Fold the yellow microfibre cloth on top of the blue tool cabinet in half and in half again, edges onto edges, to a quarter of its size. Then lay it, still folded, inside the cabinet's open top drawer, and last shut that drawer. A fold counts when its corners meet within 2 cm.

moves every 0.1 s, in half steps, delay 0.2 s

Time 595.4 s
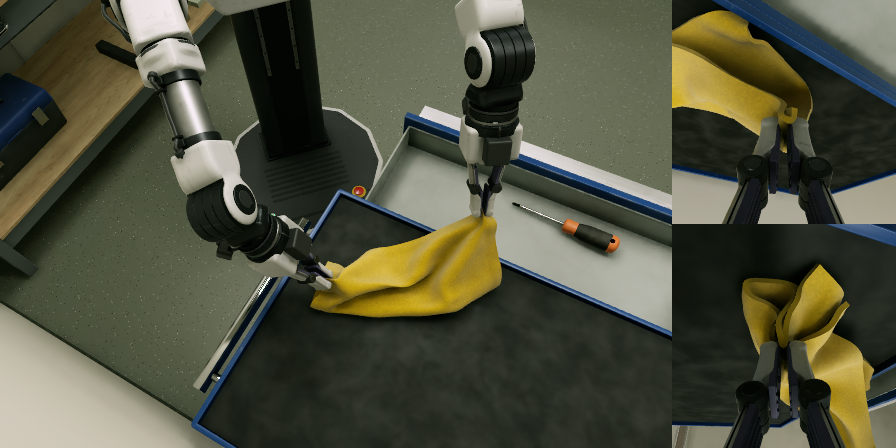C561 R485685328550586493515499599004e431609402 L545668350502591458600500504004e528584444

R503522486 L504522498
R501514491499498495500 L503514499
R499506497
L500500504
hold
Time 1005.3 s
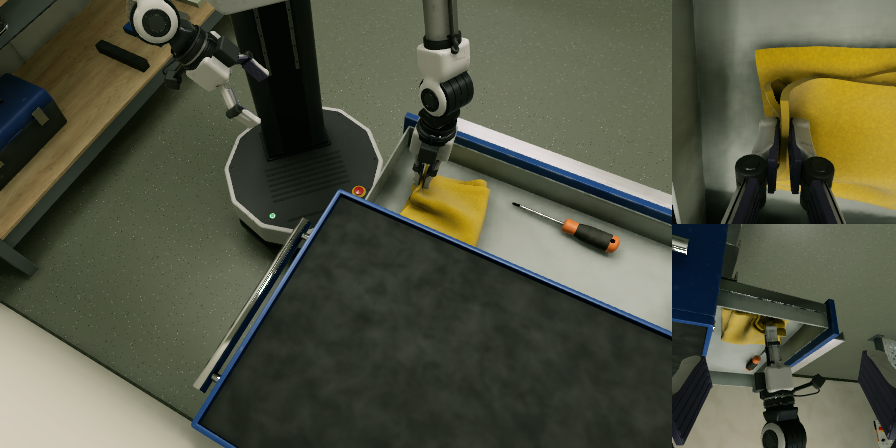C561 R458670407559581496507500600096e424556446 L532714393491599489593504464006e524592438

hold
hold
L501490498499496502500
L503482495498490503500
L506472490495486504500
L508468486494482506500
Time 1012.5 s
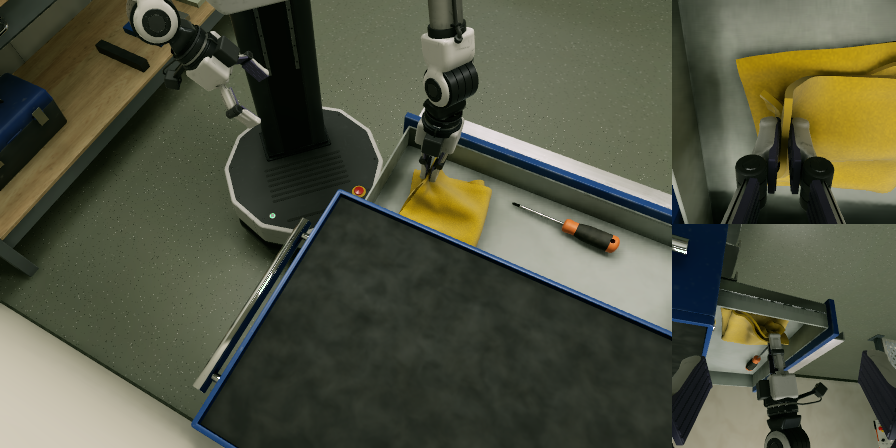C561 R459670407559581496506500600096e424556446 L535710395495599489591500457006e525589441

L508488507497504494500
hold
hold
hold
hold
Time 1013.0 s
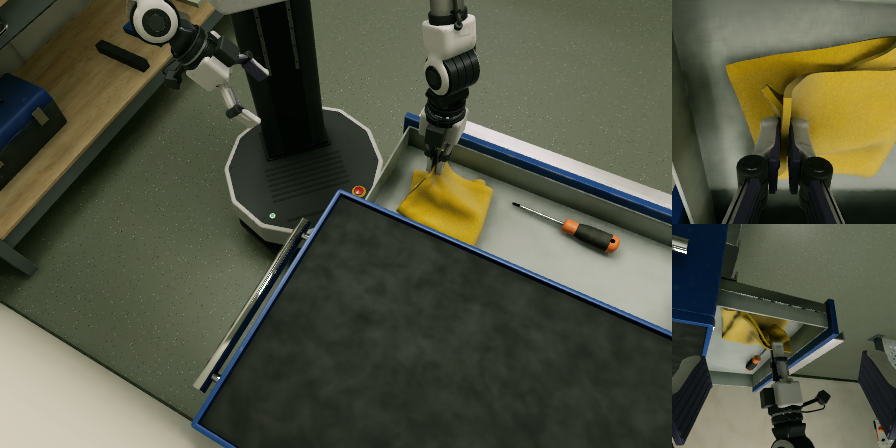C561 R459670407559581496507500600096e424556446 L537707396499599487589495454005e525585443

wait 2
L499502506502500501500
L499506511501498503500
L499510513501496503500
L498514515502496504500
L495516513504496505500
L492518509504496505500
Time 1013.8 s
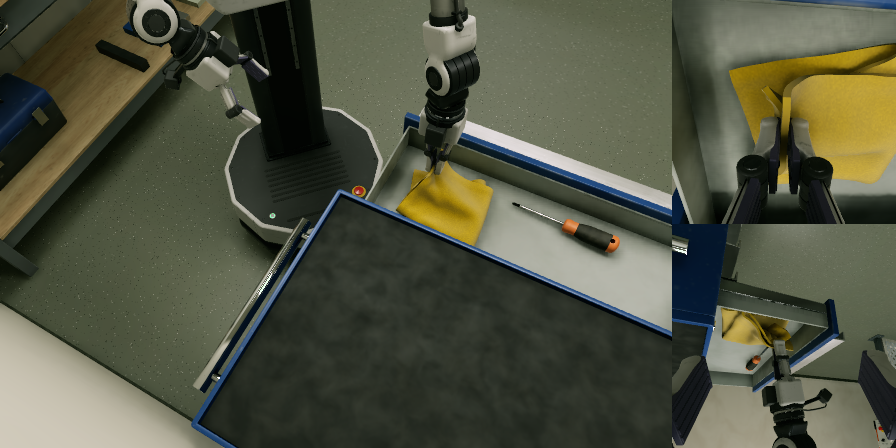C561 R458670407559581496506500600096e424556446 L537708397498599487589496455005e526586443

L488518505504496505500
L488516500502494504500
L487516499502496504500
L486514497502496504500
L485514494
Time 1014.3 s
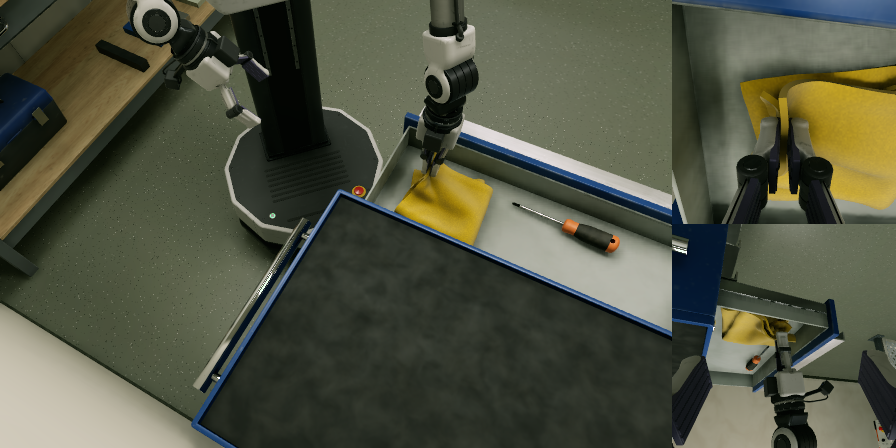C561 R459670407559581496507500600096e424556446 L536712398495599491591501459005e526589440

L488514493501496503500
L490512497
L492506498
hold
hold
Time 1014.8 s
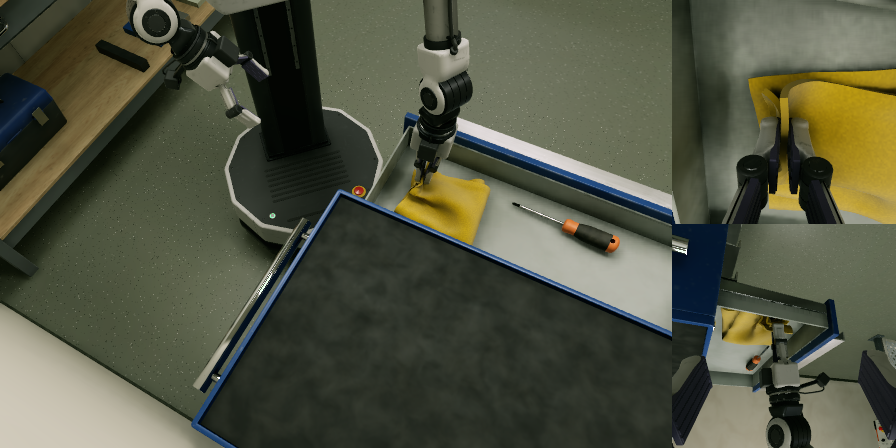C561 R458670407559581496507500600096e424556446 L533716397493599492592503462005e525593438

hold
L497504501
L494508499
L492510498
L492508498
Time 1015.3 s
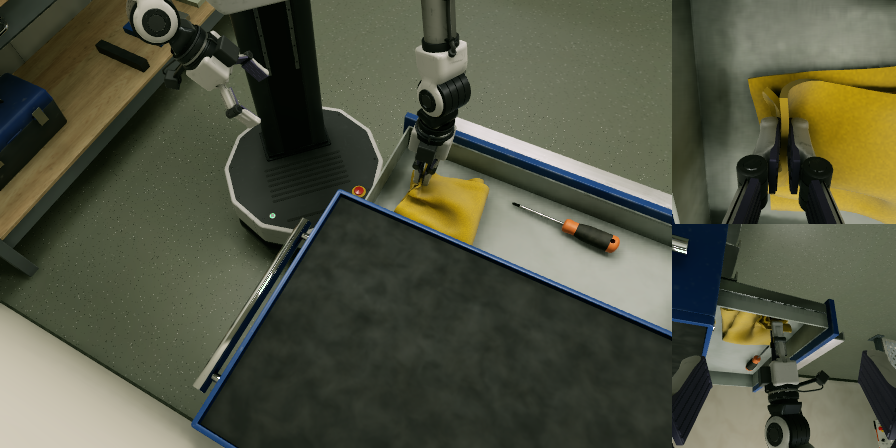C561 R459670407559581496507500600096e424556446 L532717396493599492592503462005e524594438

hold
hold
hold
L495500504500500500513
L489502507500500500525
L484502507
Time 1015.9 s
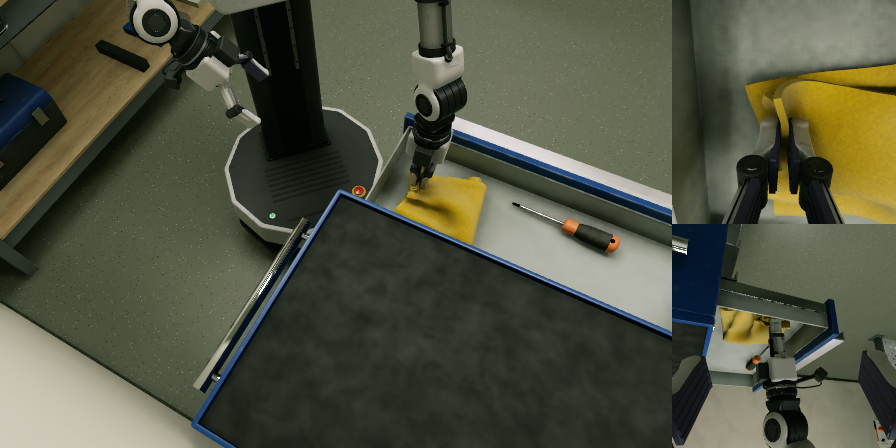C561 R458670407559581496507500600096e424556446 L531719396493599492592503462005e523595437

L484500507500500500519
L487500506
L489500507
hold
hold
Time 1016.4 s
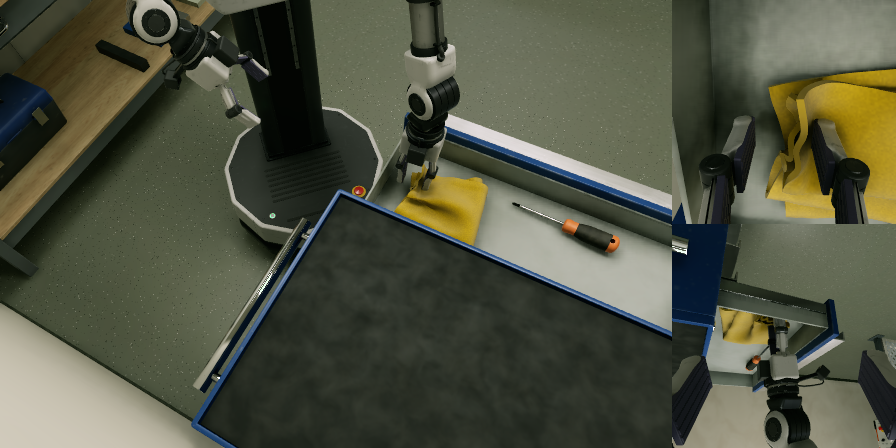C561 R458670407559581496507500600096e424556446 L528719397493599492592503462040e520595437

L498500503
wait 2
L498492503
L498484503
L499476502499500502500
L499472502
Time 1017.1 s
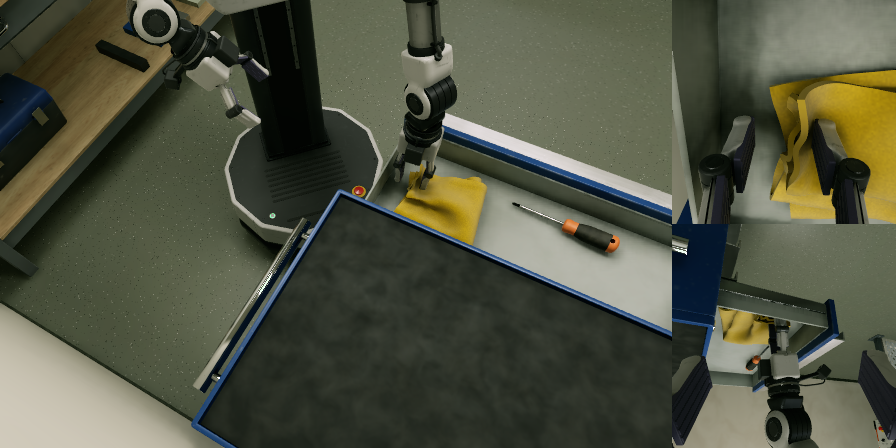C561 R458670407559581496507500600096e424556446 L527719397493599492592503462040e519595437

L499468502
L499470502
L499476502
L501484503
L501490503
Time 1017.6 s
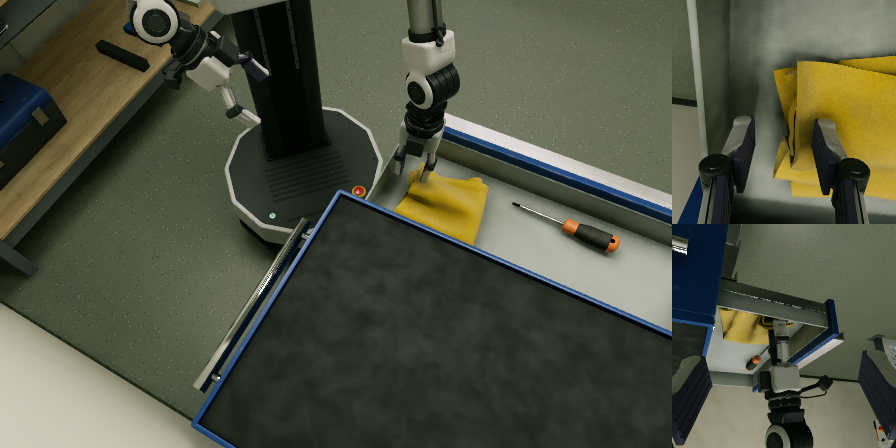C561 R458670407559581496506500600096e424556446 L527712397493599491592504462040e518590440

L499494502
hold
hold
hold
L505486499500498500506
L512470491498496499516
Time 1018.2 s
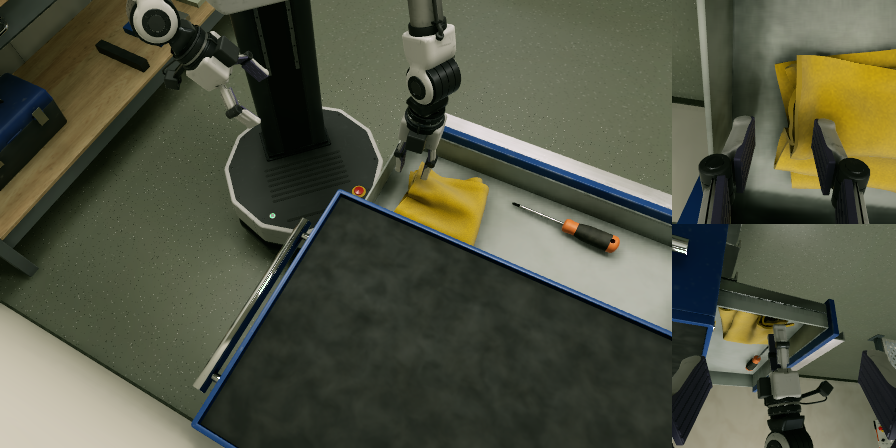C561 R458670407559581496507500600096e424556446 L527710397492599492592504462040e518588440

L519454483497494498500
L522446478496492495508
L526442471497492494500
L530446469497494489500
L533452466499496486500
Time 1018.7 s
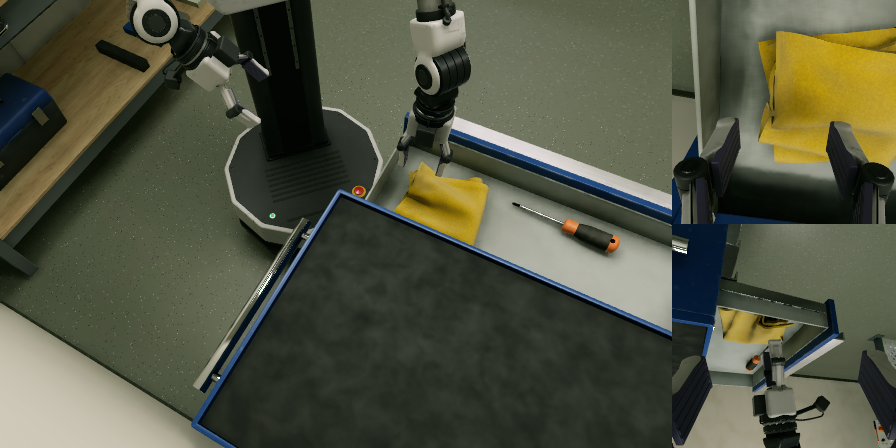C561 R459670407559581496506500600096e424556446 L531701393495599489594501466060e519584443

L535456463498496483500
L536456461499496481500
L535458463499496481500
L529466470499496486500
L520476481499498490500
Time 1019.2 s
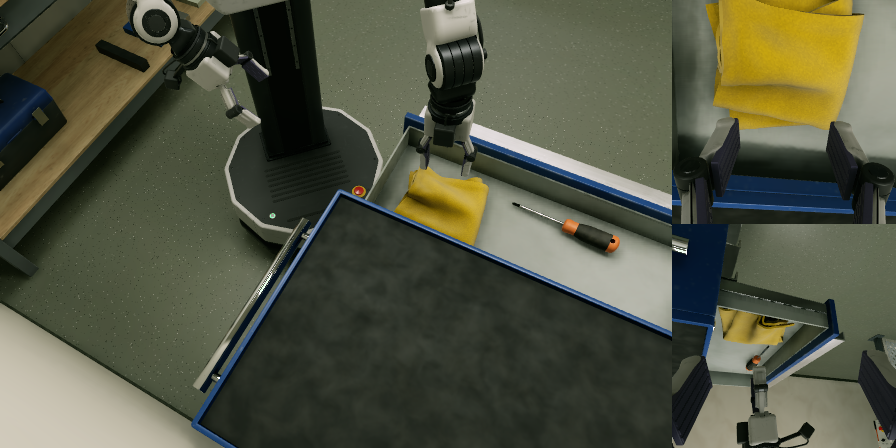C561 R459670407559581496507500600096e424556446 L540690384508599489595489469060e520581446

L509488492
hold
hold
hold
L492504502502516501497
L483510502503532502492
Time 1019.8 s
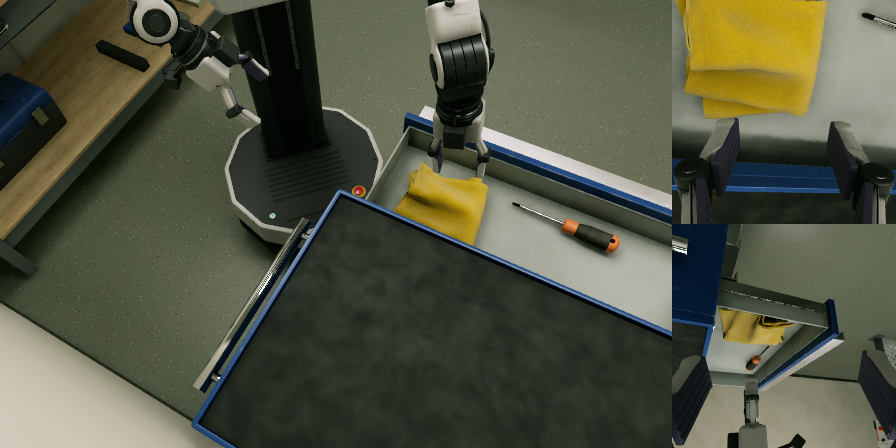C561 R459670407559581496507500600096e424556446 L543686380514598488594484471060e521581445

L474516501505550503500
L469518501507562504495
L467518502509568505500
L467520502509568505495
L468520500509568505500
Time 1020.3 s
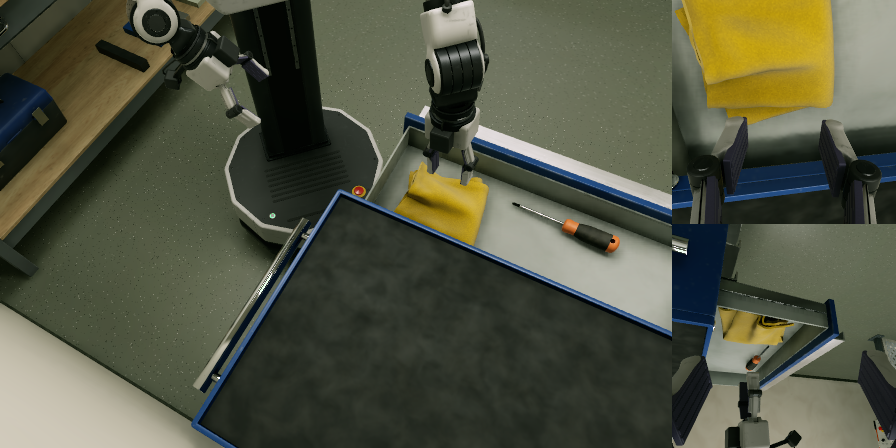C561 R458670407559581496507500600096e424556446 L539689380508599489581487443048e520583444

L469522501509570505496
L471522502505568503500
L470524504501570503497
L472528505497570501500
L475528504496568500497
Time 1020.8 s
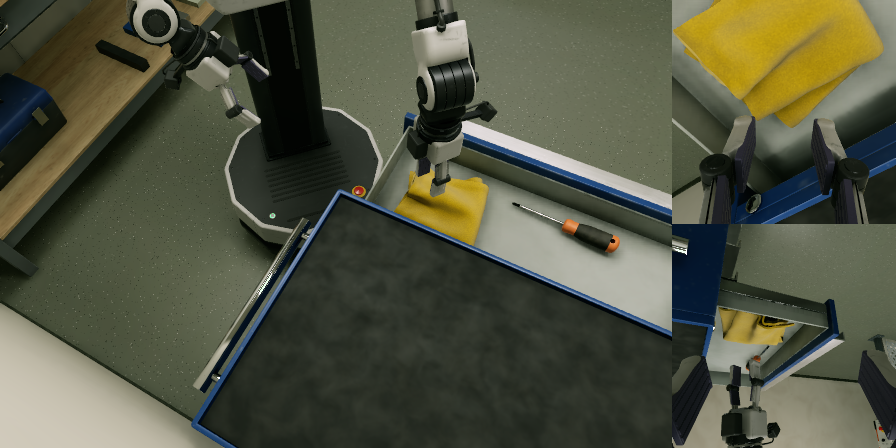C561 R459670407559581496507500600096e424556446 L531694379500600494536495407039e518587441

L476530502494568499500
L477530503492568498500
L480530502492568498500
L483528502494562499500
L487530502497542498500
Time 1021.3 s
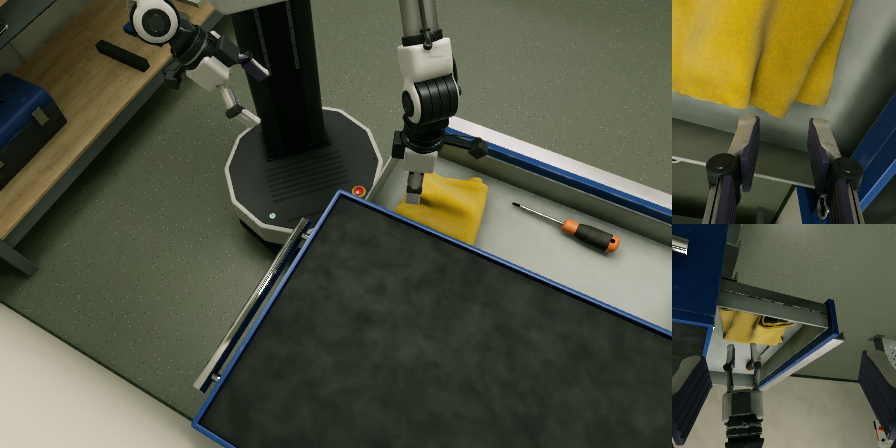C561 R458670407559581496507500600096e424556447 L525702380496600492477491403033e515591439

L489534503498518499497
L493534500498504499500
L493534500499502502500
L497526501
L499516502
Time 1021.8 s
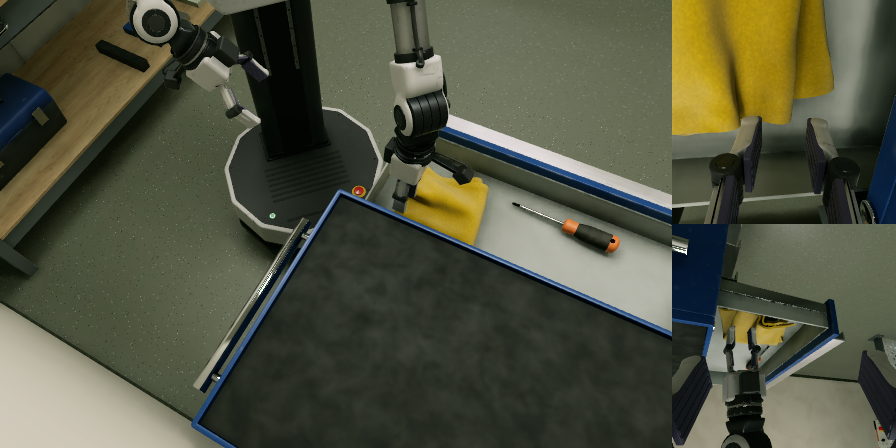C561 R458670407559581496507500600096e424556447 L522710379495599491449489415030e513596436

L499506502
L499500502
hold
hold
hold
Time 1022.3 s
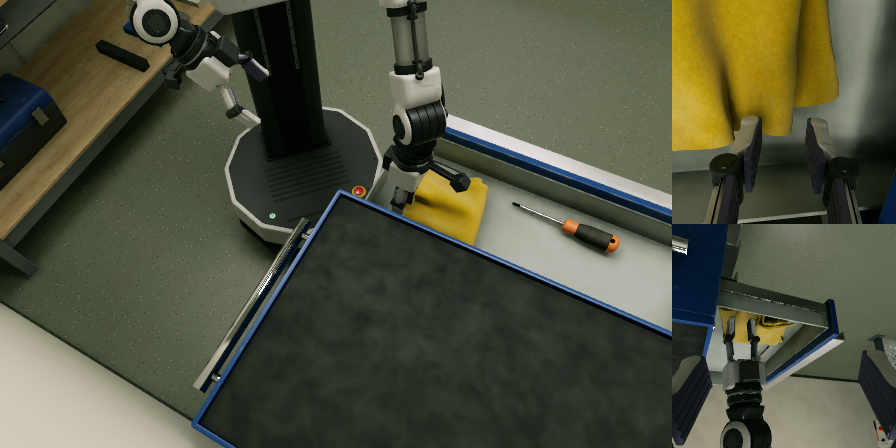C561 R458670407559581496507500600096e424556447 L521714379494599491448489415031e514600434

L501504503
L501510503501502498500
L501514505
L500514504
hold
L501502503
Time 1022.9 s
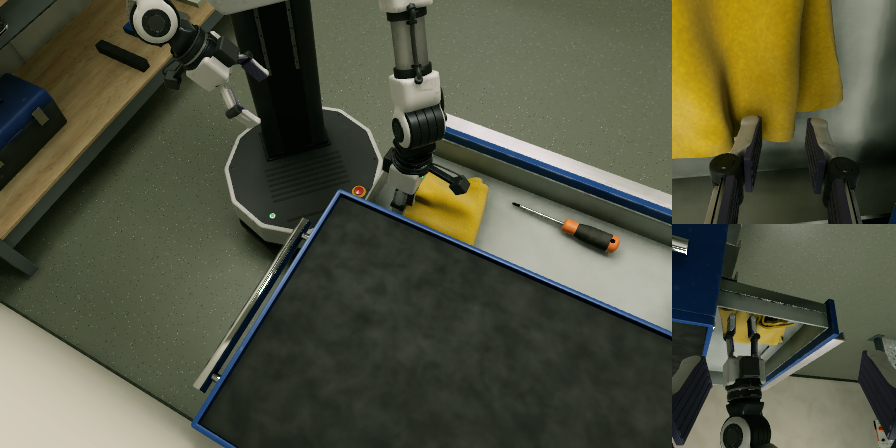C561 R458670407559581496507500600096e424556446 L521716379494599491448490415031e514601434

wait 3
L499500502
L499506502
L499510502
L501512503
L501508503
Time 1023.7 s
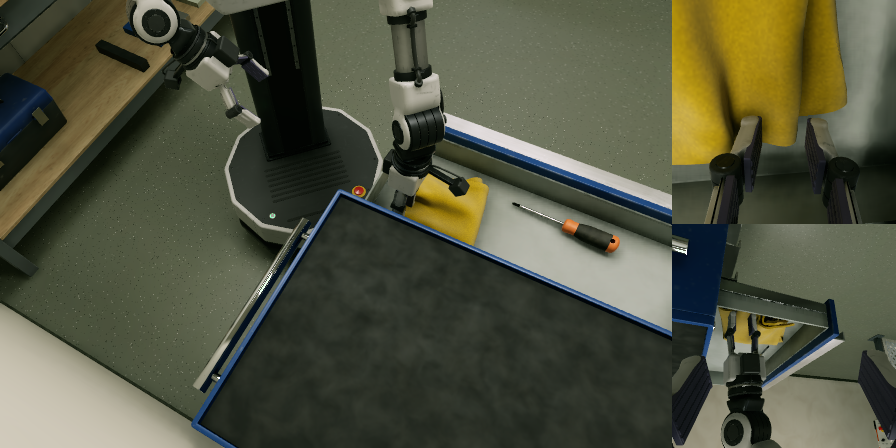C561 R458670407559581496507500600096e424556446 L521718379494599491448490415031e515602433

L501504503
hold
hold
L501500505498500499493
L504500509498500499485
L505498512500500500500
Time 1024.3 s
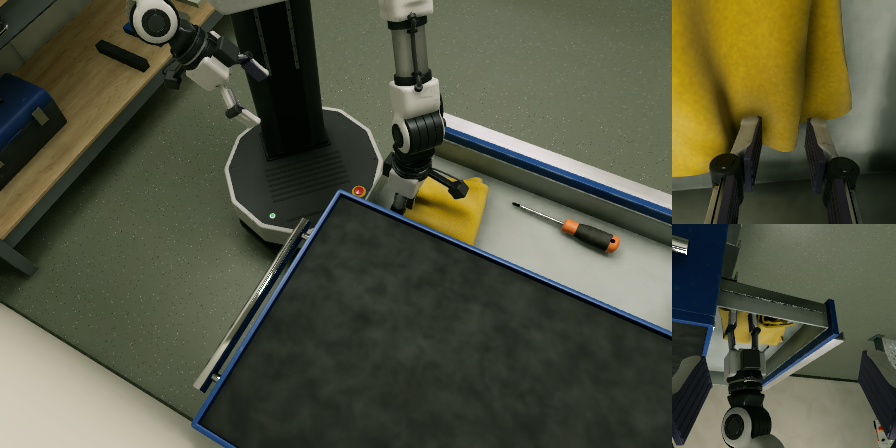C561 R458670407559581496507500600096e424556446 L521720379495599491448490415030e515604433

L505498512500500500492
L504498509500500500492
L505496507
L503496506
hold
